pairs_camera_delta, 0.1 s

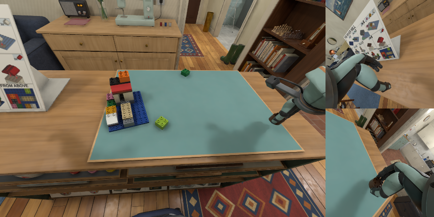R 353 28 359, -5 64 77, 86 -36 36, 25, tips 12 19 104, 18 58 105, 3 57 105. L -366 7 227, -5 64 77, 74 54 -40, 44, tips 12 -11 104, 18 -67 105, 3 -67 105. Base. Head -9 32. Camera 348, 5 -64 -77

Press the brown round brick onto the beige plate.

R: position x=-41 y=-8 z=+3 rotation rx=+0.3 ry=-5.1 rz=-6.1 grip=-15 thumb thumb_x=+1 thumb_y=+14 thumb_z=-3 index index_x=-1 index_y=-9 index_z=-2 middle middle_x=+0 middle_y=-5 middle_z=-1 | L: position x=+0 y=+0 z=+0 rotation rx=+0.0 ry=+0.0 rz=+0.0 grip=+1 thumb thumb_x=+0 thumb_y=+0 thumb_z=+0 index index_x=+0 index_y=+0 index_z=+0 middle middle_x=+0 middle_y=+0 middle_z=+0 | base forward=+0 left=+0 turn_left=+0.0
